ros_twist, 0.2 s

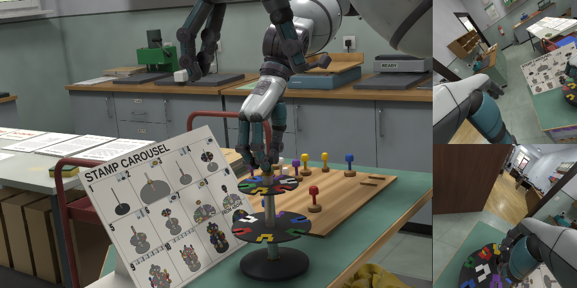R 613 241 244, -1 0 -100, 40 92 0, 23, tips 21 36 153, 34 80 154, 8 80 154. L 511 606 489, 0 0 -100, -100 0 0, 119, tips 21 14 152, 30 -130 154, 6 -130 154. Base. Camera 241 1377 590, 38 -89 -25, -93 -37 -10

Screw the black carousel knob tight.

right_twist: {linear: {x: -0.003, y: 0.001, z: -0.003}, angular: {x: 0.00, y: 0.02, z: -1.30}}
right_gripper: {position: 0.009}
right_thumb: {thumb_x: 0.000, thumb_y: 0.000, thumb_z: 0.000}
right_index: {index_x: 0.000, index_y: 0.000, index_z: 0.000}
right_middle: {middle_x: 0.000, middle_y: 0.000, middle_z: 0.000}
left_twist: {linear: {x: 0.000, y: 0.000, z: 0.000}, angular: {x: 0.00, y: 0.00, z: 0.00}}
left_gripper: {position: 0.119}
left_thumb: {thumb_x: 0.000, thumb_y: 0.000, thumb_z: 0.000}
left_index: {index_x: 0.000, index_y: 0.000, index_z: 0.000}
left_middle: {middle_x: 0.000, middle_y: 0.000, middle_z: 0.000}
cmd_vel: {linear: {x: 0.000, y: 0.000}, angular: {z: 0.00}}
